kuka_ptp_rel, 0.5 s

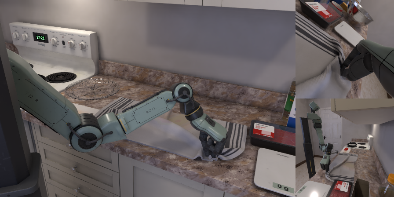R joints 87 31 80 -26 -83 41, 44 -681 933, -2 -1 -100, -66 -75 2, 0, tips 19 44 149, 22 62 150, 8 54 76, -14 52 67. Torso joints 684. Camera -611 -224 1518, 86 -27 -43, -30 -96 1

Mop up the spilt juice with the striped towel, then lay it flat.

PTP_REL {A1 -0.74, A2 -0.19, A3 0.62, A4 -0.93, A5 0.19, A6 0.67}
GRIP(0.2)
